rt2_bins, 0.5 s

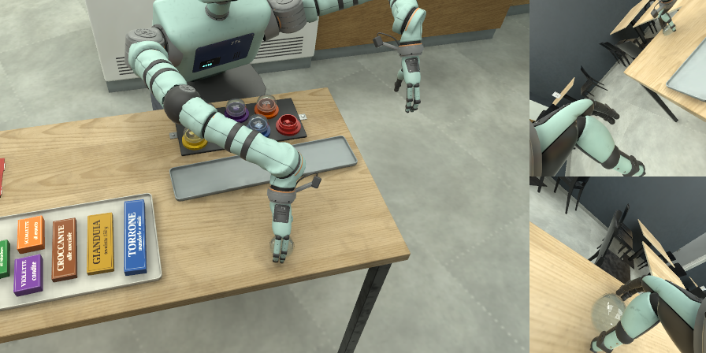R 792 -144 816, 0 0 -100, 82 -57 0, 72, tips 13 -3 105, 18 82 105, 3 82 106. L 597 339 930, 0 0 -100, -97 26 0, 72, tips 13 3 104, 17 -81 106, 4 -81 106. Base. Camera 1335 -523 1822, -56 33 -76, 48 88 3

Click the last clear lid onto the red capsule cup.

0 128 128 127 128 128 128 102 127 138 128 128 117 128 128 118 128 128 128 128 128 128 128 26 128 128 128 128 128 128 128 128 128 128 128 128
